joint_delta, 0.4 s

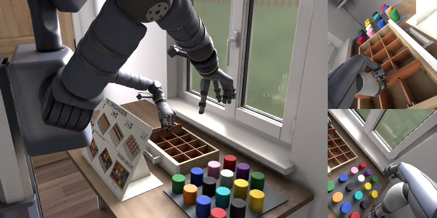R joints -26 146 30 120 109 -27 34, 492 -146 407, 0 0 -100, 87 50 0, 96, tips 15 -12 123, 21 106 124, 4 106 125, -13 107 122, -28 104 102. L joints 55 56 -76 61 127 -64 -94, 530 366 81, 0 -9 -100, -21 97 -9, 0, tips 16 -40 124, 24 -52 126, 7 -53 125, -10 -43 56, -22 -42 51. Torso joints 758. Camera 47 -913 753, 32 87 -38, 93 -36 -2

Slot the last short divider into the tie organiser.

L491489503483501502488500t507461476i494521489m497521487r500500500l500500500
